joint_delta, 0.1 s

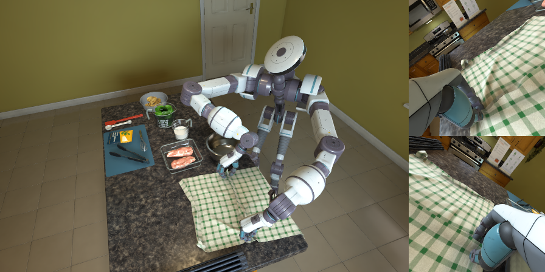R joints 134 31 -109 112 68 -100 131, 714 -96 22, 1 -1 -100, 62 -78 2, 20, tips 21 38 153, 30 78 154, 6 79 154. L joints 116 23 -82 45 103 -60 -36, 1011 134 21, 0 0 -100, -62 79 0, 0, tips 21 -47 153, 31 -63 155, 5 -60 153. Torso joints 384. Camera 1636 254 1156, -67 -36 -65, -45 89 -3

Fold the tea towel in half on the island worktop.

R500492498501497492507501t501499500i501501500m500500500 L497498500496500502497500t505462482i497527487m501509494
